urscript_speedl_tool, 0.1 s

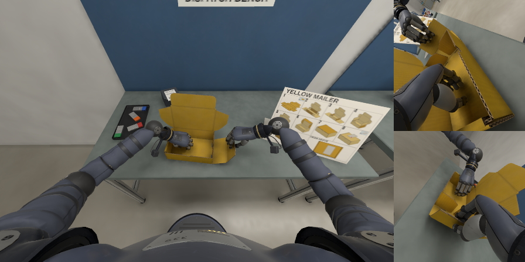R 172 556 347, -25 97 4, -96 -25 15, 0, tips 15 36 123, 22 48 124, 4 50 124, -13 50 122, -28 49 109. L -72 627 384, 5 97 26, -99 2 13, 22, tips 15 -28 124, 21 -65 125, 4 -65 125, -13 -66 122, -27 -68 109. Base. Head 0 52. Camera 646, 0 78 62, 100 0 0

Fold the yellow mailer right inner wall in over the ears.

speedl(in_tool([0.002, 0.115, -0.052, 0.45, 0.02, -0.02]), a=5) # right
rq_move(255) # right
set_thumb([0.000, 0.000, 0.000]) # right
set_index([0.000, 0.000, 0.000]) # right
set_middle([0.000, 0.000, 0.000]) # right
set_ring([0.000, 0.000, 0.000]) # right
set_little([0.000, 0.000, 0.000]) # right
speedl(in_tool([0.000, 0.000, 0.000, 0.00, 0.00, 0.00]), a=5) # left
rq_move(181) # left
set_thumb([0.000, 0.000, 0.000]) # left
set_index([0.000, 0.000, 0.000]) # left
set_middle([0.000, 0.000, 0.000]) # left
set_ring([0.000, 0.000, 0.000]) # left
set_little([0.000, 0.000, 0.000]) # left
set_base([0.000, 0.000, 0.00])
set_head([0.00, 0.00])
